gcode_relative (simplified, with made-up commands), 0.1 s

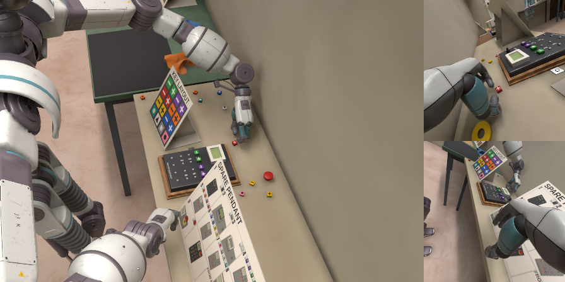R 310 -293 877, 4 5 -100, 58 81 6, 70, tips 21 13 153, 30 103 155, 6 104 155. L 677 124 798, -16 -19 -97, -6 98 -18, 14, tips 25 -34 133, 26 -82 135, 9 -54 93. Base. Camera 275 -1005 2094, 17 65 -74, 97 -24 1

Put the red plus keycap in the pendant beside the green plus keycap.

T2 G91 G1 X-1.1 Y-0.5 Z0.1 A0.0 B0.0 C3.5 S9.4
T2 M100 (thumb) 0.0 -3.0 -1.0
T2 M100 (index) 1.3 3.4 -1.0
T2 M100 (middle) 0.0 0.1 -1.3
